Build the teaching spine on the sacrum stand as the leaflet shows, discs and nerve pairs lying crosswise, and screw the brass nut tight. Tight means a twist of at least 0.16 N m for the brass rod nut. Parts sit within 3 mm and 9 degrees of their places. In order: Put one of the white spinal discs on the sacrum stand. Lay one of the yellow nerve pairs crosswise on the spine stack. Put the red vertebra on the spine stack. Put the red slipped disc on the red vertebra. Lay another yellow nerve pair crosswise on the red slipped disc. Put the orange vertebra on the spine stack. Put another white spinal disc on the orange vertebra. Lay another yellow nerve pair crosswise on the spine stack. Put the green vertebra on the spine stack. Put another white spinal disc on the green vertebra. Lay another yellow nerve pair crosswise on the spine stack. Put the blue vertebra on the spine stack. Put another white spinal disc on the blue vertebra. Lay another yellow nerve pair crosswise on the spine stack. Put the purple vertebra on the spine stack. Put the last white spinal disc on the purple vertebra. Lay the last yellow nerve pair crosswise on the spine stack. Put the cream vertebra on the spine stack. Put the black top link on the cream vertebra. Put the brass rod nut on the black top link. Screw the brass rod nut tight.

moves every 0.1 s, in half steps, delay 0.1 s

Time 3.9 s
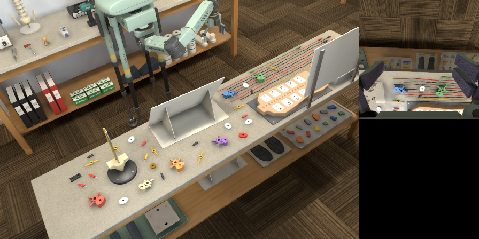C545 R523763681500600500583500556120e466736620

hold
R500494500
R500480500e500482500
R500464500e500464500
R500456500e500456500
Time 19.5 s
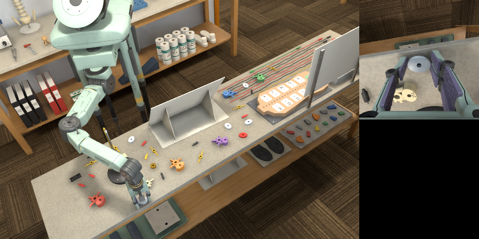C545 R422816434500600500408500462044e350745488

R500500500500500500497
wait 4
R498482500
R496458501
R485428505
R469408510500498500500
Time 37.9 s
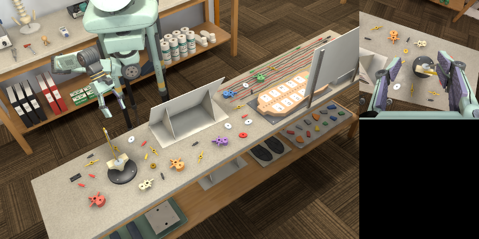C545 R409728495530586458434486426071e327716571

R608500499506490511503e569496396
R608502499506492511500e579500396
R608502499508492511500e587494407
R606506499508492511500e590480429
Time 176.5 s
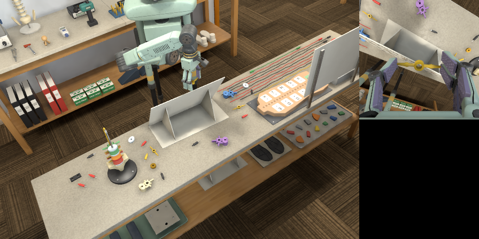C545 R486732534500600501441501419082e410711562

R422500418498524500500
R423500420500524500500
R425502421500524500500e482498514
R423502422498524502500e488494513
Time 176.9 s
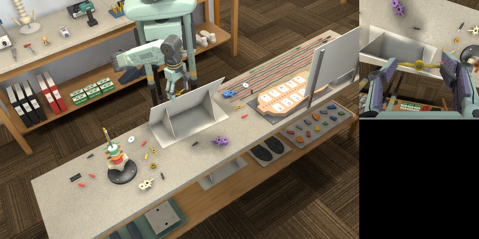C545 R469732517501600501427501431082e404713565

R433500430498520502500e495494507
R446500444498516500500
R466500464498510500500
R484500481498506500500
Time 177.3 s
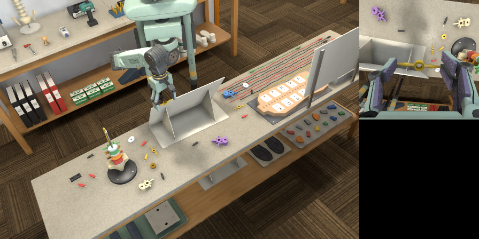C545 R456732505501600501420501441082e404712565

R496500493
hold
hold
hold
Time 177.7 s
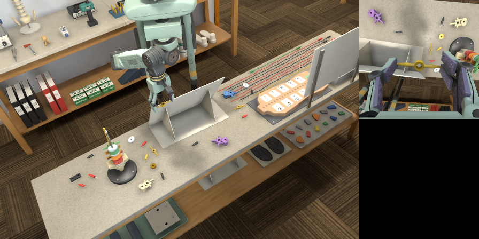C545 R456732504500600500419500442082e404712565

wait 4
B500499500
B501495500
B502490500
B503484500
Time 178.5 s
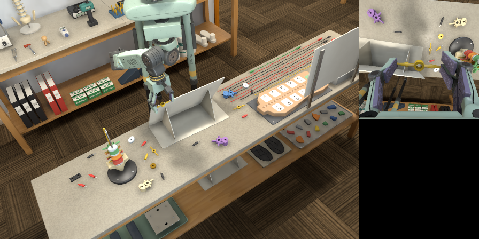C545 R454732504500600500419500441082e402712565

R500500500 B503479500
B504474500
B504470500
B505467500
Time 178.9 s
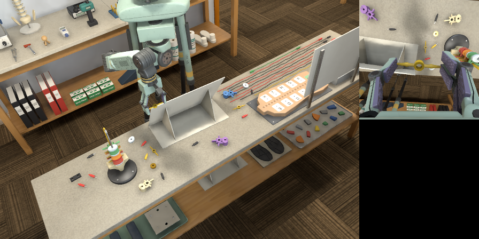C545 R443732502500600500419500442082e391712563

B506464500
B506461500
B506458501
R498500500 B506458501
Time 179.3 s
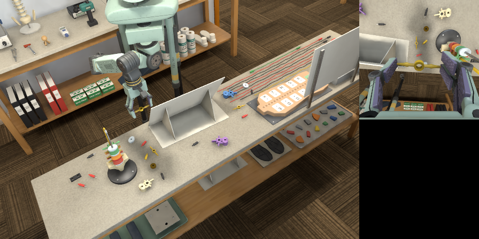C545 R427732498501600500419501441082e375712560

B507457500
B507458500
B507459500
B506461500
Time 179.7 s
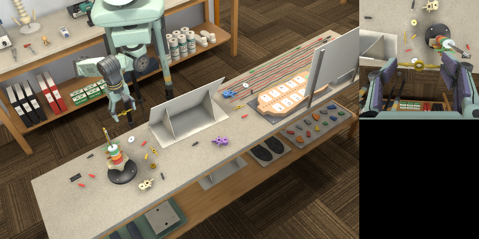C545 R408732495501600500419501441082e356712556

B506462500
B505465500
B505468500
B504473500
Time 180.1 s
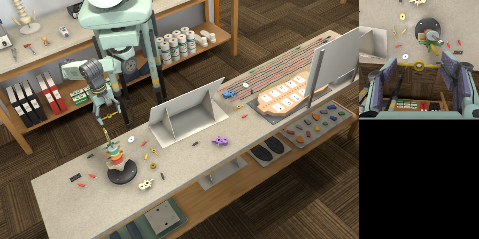C545 R393732492501600500419501441082e341712553

B503478500
B503482500
B502487500
B501492500
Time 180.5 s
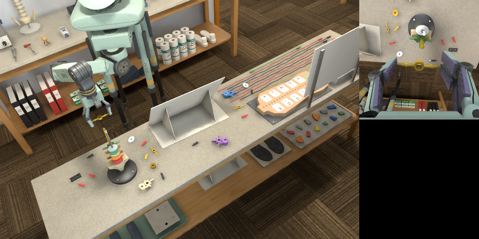C545 R385732490501600500419501441082e333712551

hold
hold
hold
hold
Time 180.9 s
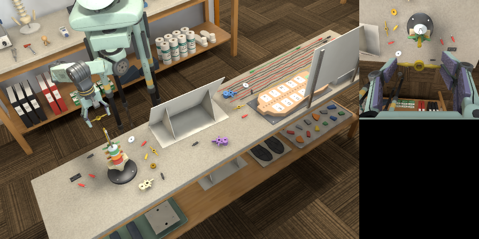C545 R385732490500600500419500441082e332712551

hold
R508520488
R518540476500502500500
R519544474
R514534479
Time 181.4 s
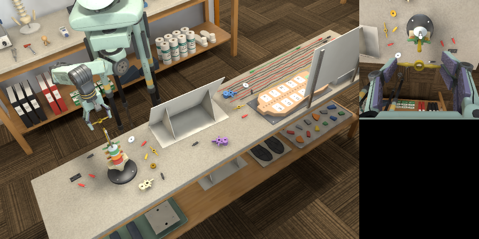C545 R387737487500600500418501442082e334715549

R508522490
R502514498
R500512500
R500514500
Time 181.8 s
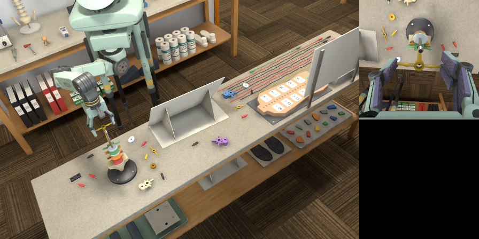C545 R388742485500600500418501442082e334717548

R500518500
R498520500498500500500
R498522500491500496500
R498524500484500489500
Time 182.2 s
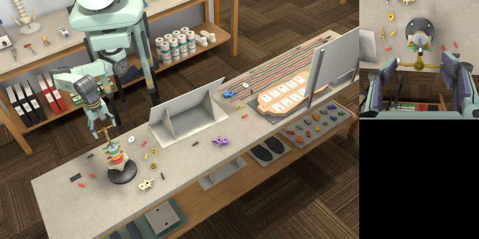C545 R388746485501600499418500442082e331719549

R498528502478500484500
R498534502474500481500
R498538502472502481500
R498536502472500481500
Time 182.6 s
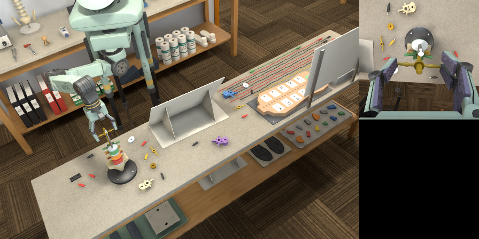C545 R388753485512598481418499442082e318727556

R498538502472500481500
R496536503472500481500
R496536503472500481500
R496538503474500483500
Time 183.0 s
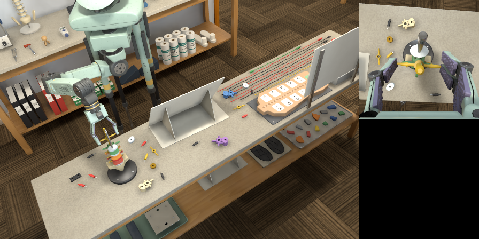C545 R387761486524589461418497443082e307741566

R498540502479500486500
R498536502484500489500
R498526502
R500516500497500496500
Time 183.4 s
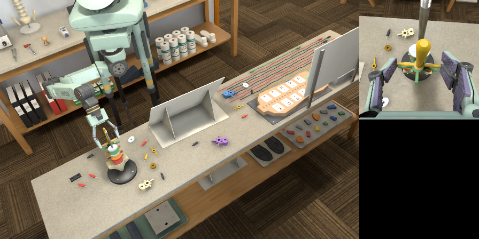C545 R387769486532579448418497443082e302752572

R500508500
R500504500
hold
hold
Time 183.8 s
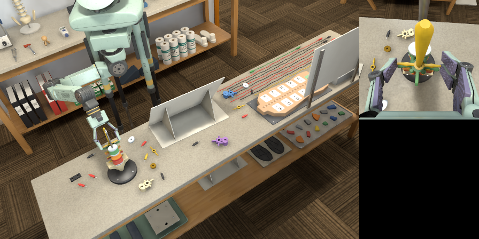C545 R387770486533579448418497443082e301753573

R500500500500500502510
hold
hold
hold
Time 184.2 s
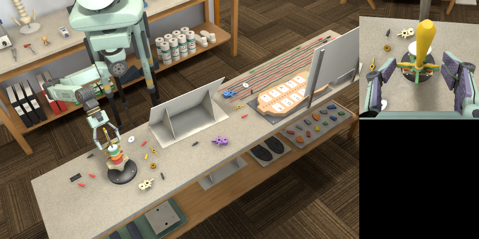C545 R387770486533579448418497443092e302753573

R498496500
R494484509
R488468521
R477444537
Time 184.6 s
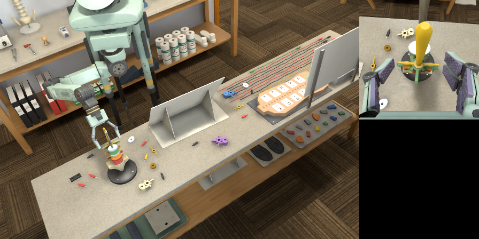C545 R386767489533579448418497443092e301751574

R472426553500498500503
R493428565498488509503e490470522
R522440571495476517496e499462506
R559464568493464526500
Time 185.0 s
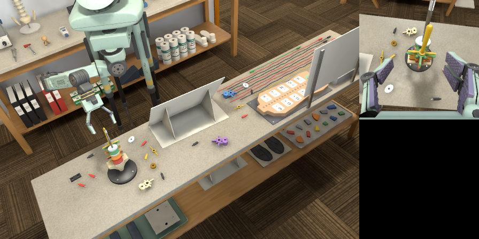C545 R385752502532580449423490437092e299744579

R585484567490456533495
R595494565490452533500
R593494567492452532500
R593494567492452530500
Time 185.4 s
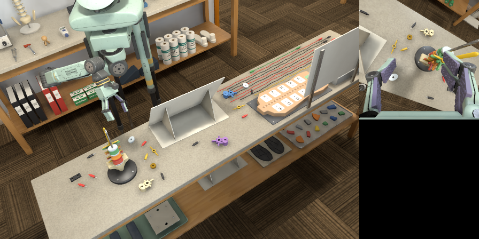C545 R404749516529584453453470417087e306731570

R595494567492450530497
R595494567492448530507
R591496565493450528507
R593498567493448528500e592454439
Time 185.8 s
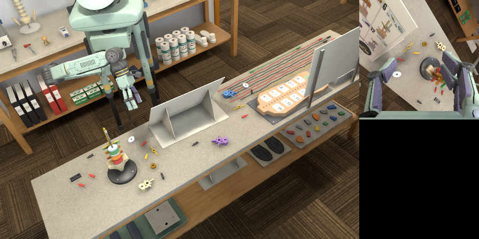C545 R424748530526587459496458409083e321718557

R592498563493450526500e605478426
R595498565493448526500e618484427
R593500565495448526497e627494433
R593500567495448526500e632490447
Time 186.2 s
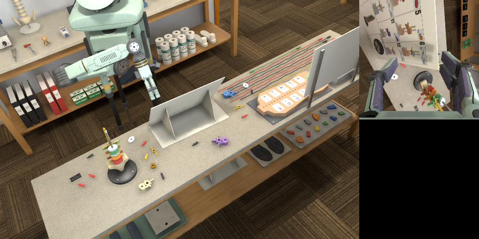C545 R445748544523590464538457418079e346714542

R593500567495448524500e626476468
R591500565495448524500e623476483
R593500567497446523496e637502481
R593500565498446521500e635510489
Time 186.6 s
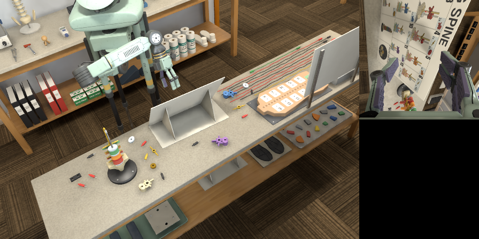C545 R465748559518593469574466442075e376710536

R592502563498446519497e624498506
R591500565496446519500e618492519
R593500567498446519500
R593502565499446516500
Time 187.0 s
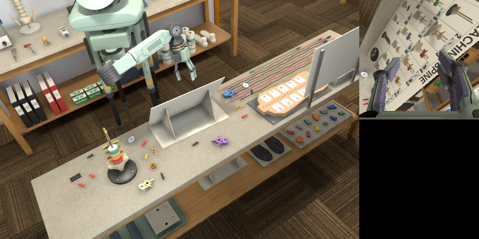C545 R485748573515596475595480478072e403710540

R592500563499444515497
R590500563499444515500
R593500567499444516500
R593502565501444514500
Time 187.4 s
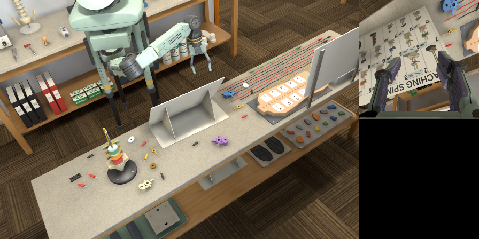C545 R506748587511597480598493520069e426711550

R592504563500444512496
R585512558500444512500
R578522554502442512497
R566538544504440509500
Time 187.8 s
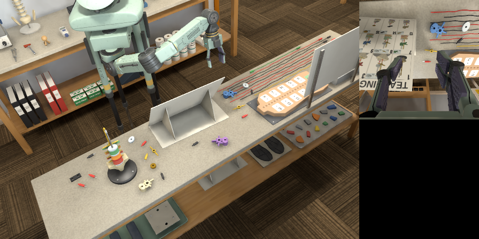C545 R524750600507599485581503559063e445715565

R551554532504442509500
R537572523504442509500
R526588515504442507496
R514600507506442507500
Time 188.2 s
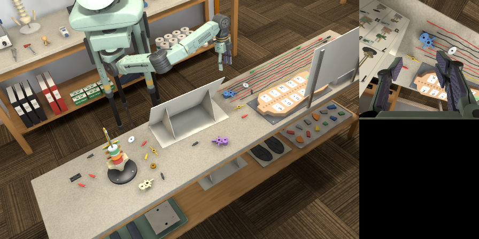C545 R533766606504600491547506588060e453725569

R505608503506442507500
R502614500506442507500
R500612500507442505497
R500594500507450503500
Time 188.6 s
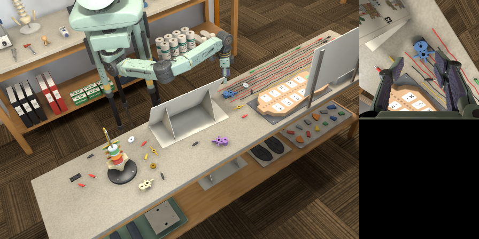C545 R534790606501600497505503600056e454738565

R498576500505460503500
R498550500502476502500
R500526500502488502500
R500508500
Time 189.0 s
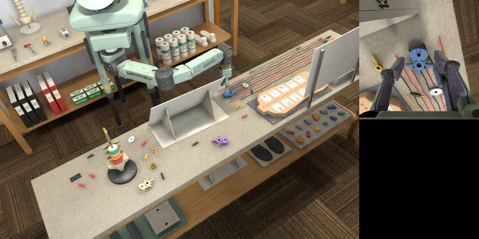C545 R534801606500600499484500599056e454745564

R500502500500498500500
hold
hold
R500514500
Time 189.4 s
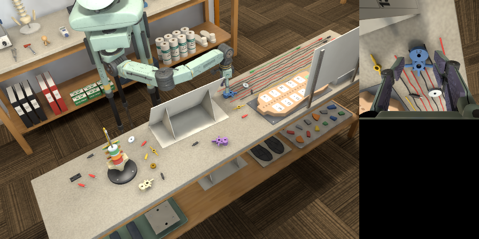C545 R534802606500600499483500598056e454745564

R502528500500502500500
R502538500
R500536500
R500528500
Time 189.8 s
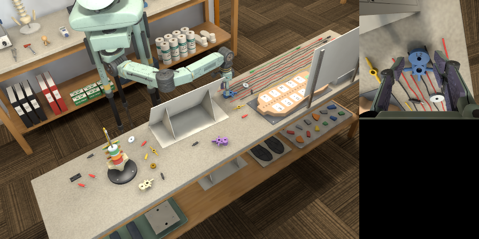C545 R534809606500600499484501599056e454749564

R500518500
hold
R500502500
R500500498500500500484
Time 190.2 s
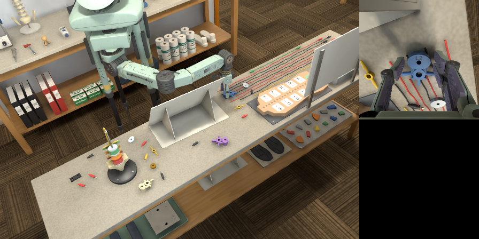C545 R534811606500600500484500599056e454750564

hold
hold
hold
hold
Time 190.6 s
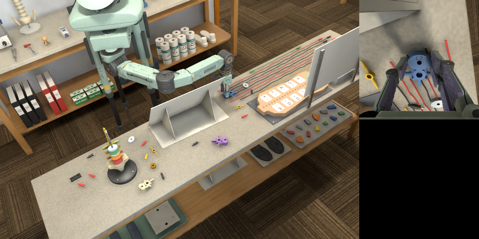C545 R534811606500600500484500599043e454750564

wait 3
R500480500
R500456500500504500500
R500422500500514500500
R500396500500528500500
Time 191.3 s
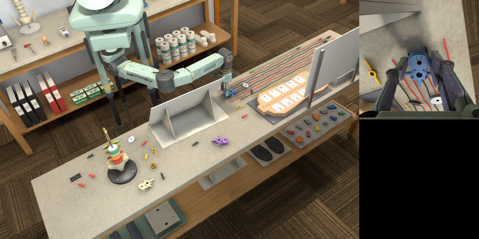C545 R534805606500600500486500599043e454745564

R500382502500544500500
R500380502500558500500e501448516
R500382500500562500500e504448522
R500384498500562502500e501442526
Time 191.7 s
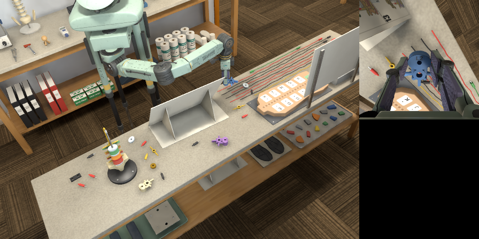C545 R534780606500600500522500598043e454733567

R495386495500564502500e497440525
R487392488500564500500e489440516
R475408477500564500500
R462426465500562500500
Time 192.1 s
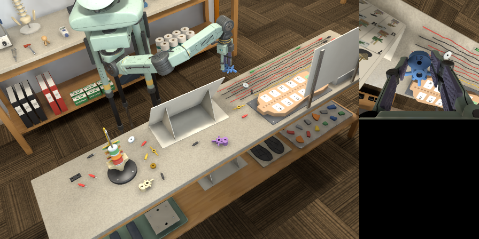C545 R532756605500600500564500577043e452721570

R449442451500564500500
R437456441500564502500
R425470431500564502500
R415480423500564502500
